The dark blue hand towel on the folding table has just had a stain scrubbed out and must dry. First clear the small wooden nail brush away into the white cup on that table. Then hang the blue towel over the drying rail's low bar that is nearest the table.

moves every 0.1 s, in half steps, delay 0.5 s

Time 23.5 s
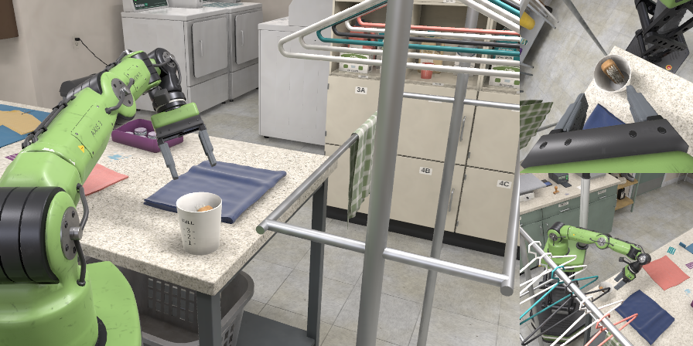C523 R464605494532586459406524477071e433556453

R485552545550528507500
R485550543548528507500
R487546541542524509500
R490548535536518508500
R494544528524512505500
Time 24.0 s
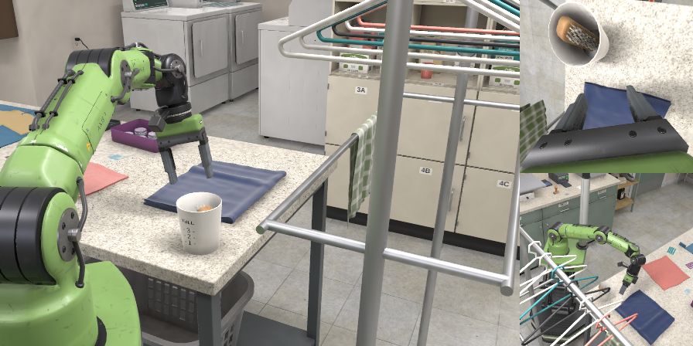C523 R461616505519598491403520512071e436546450

R497538518514508503500
R499528510
R500518504504500500500
R500506500
hold
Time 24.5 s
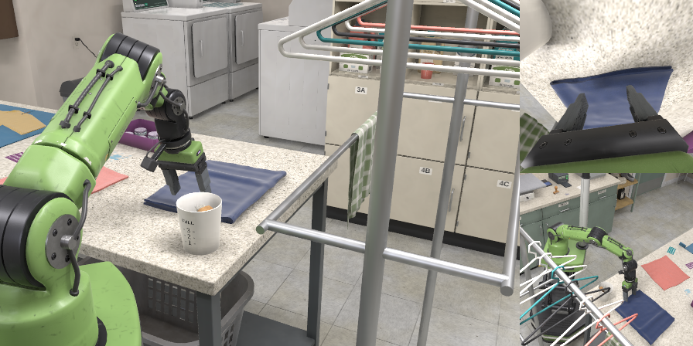C523 R458631518515595527409502541071e449544447

hold
hold
hold
hold
R498500498
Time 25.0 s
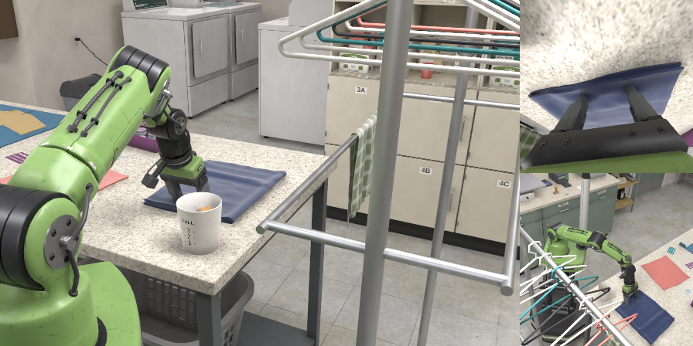C523 R458637520515594531410500543071e450547449

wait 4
R500500500
hold
R498500498
R498502498500500500490
R500502498500500500490
R500502498500500500490
hold
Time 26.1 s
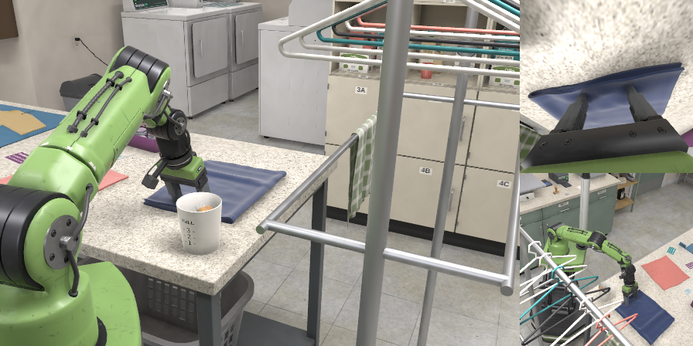C523 R458637521515594531410500543071e450548449

R498502498500500500490
R498502498500500500490
R498502498500500500490
R500502498500500500490
R500502498500500500496
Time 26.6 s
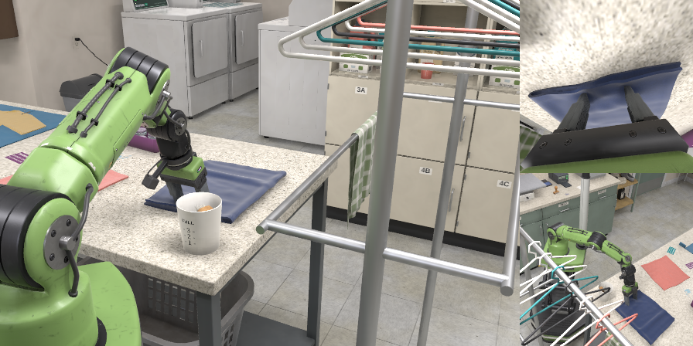C523 R458637521515594531410500543061e450548449

hold
hold
hold
R500504498500500500490
R500504498500500500490
